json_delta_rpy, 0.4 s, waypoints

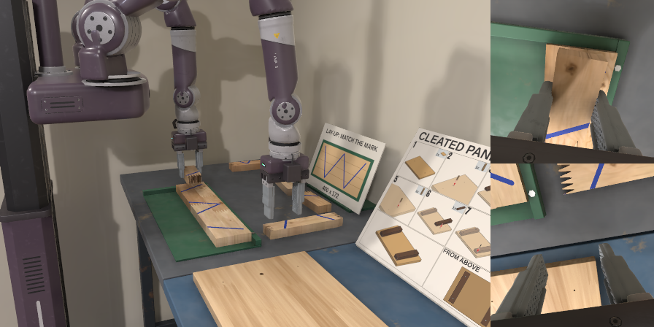R 380 -354 100, 0 0 -100, 100 0 0, 58. L 283 63 76, 1 -1 -100, 100 -6 1, 42. Base. Camera -40 -1182 477, 36 89 -28, 93 -37 0

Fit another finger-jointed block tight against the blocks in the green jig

{"right": {"position": {"x": -0.1, "y": -0.4, "z": -0.1}, "rotation": {"roll": -0.1, "pitch": -0.1, "yaw": 0.0}}, "left": {"position": {"x": -57.0, "y": -14.9, "z": -0.5}, "rotation": {"roll": 0.3, "pitch": 0.6, "yaw": 3.2}, "grip": 0.34}, "base": {"forward": 0.0, "left": 0.1, "turn_left": 0.0}}
